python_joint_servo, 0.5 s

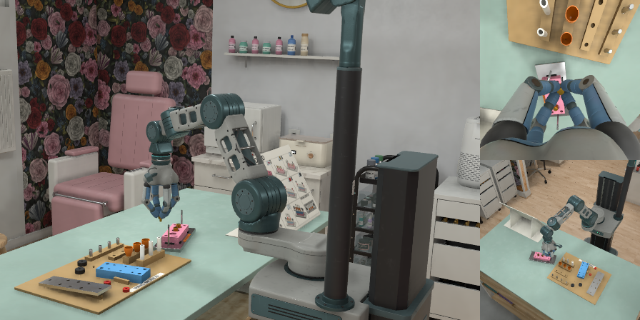R joints -2 17 26 89 0 65 16, 634 -100 970, 0 0 -100, 86 -50 0, 10, tips 0 -13 157, 15 0 157, 0 16 158, -14 0 157. Torso joints 592. Base. Camera -502 1385 1522, 49 -85 -20, -86 -50 3
arm.servo_j([-0.035, 0.288, 0.462, 1.556, 0.000, 1.126, 0.273])
arm.gripper.move(0.010)
arm.move_thumb(0.000, -0.013, 0.157)
arm.move_index(0.015, 0.000, 0.157)
arm.move_middle(0.000, 0.016, 0.158)
arm.move_ring(-0.014, 0.000, 0.157)
torso.move(0.592)
base.move(0.000, 0.000, 0.000)

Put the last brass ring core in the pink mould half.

arm.servo_j([0.028, 0.321, 0.519, 1.621, 0.000, 1.001, 0.189])
arm.gripper.move(0.000)
arm.move_thumb(0.000, -0.003, 0.152)
arm.move_index(0.001, 0.000, 0.150)
arm.move_middle(0.000, -0.001, 0.149)
arm.move_ring(-0.001, 0.001, 0.150)
